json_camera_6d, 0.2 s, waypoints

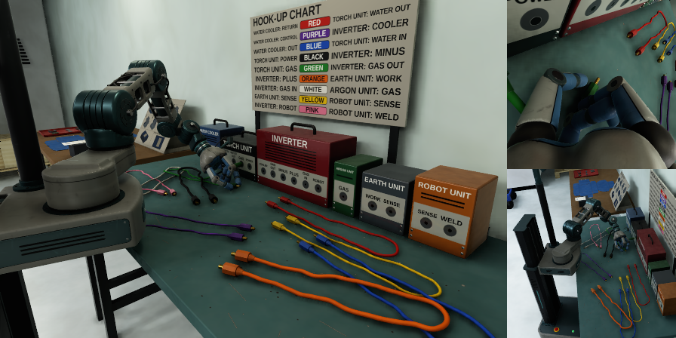R -71 53 1158, 65 73 -22, -55 25 -80, 26, tips 0 -22 158, -14 0 125, 0 23 157, 24 0 95. Base. Camera 391, -2 -96 -28
{"arm": {"position": [-0.071, 0.053, 1.158], "rotation": [0.521, -0.641, -0.563, -0.553, 0.249, -0.795], "gripper": 0.026, "thumb": [0.000, -0.022, 0.158], "index": [-0.014, 0.000, 0.125], "middle": [0.000, 0.023, 0.157], "ring": [0.024, 0.000, 0.095]}, "base": [0.000, 0.000, 0.000]}

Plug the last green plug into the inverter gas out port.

{"arm": {"position": [-0.071, 0.054, 1.158], "rotation": [0.521, -0.643, -0.562, -0.552, 0.249, -0.796], "gripper": 0.025, "thumb": [0.000, -0.022, 0.157], "index": [-0.015, 0.000, 0.122], "middle": [0.000, 0.020, 0.158], "ring": [0.023, 0.000, 0.098]}, "base": [0.000, 0.000, 0.000]}
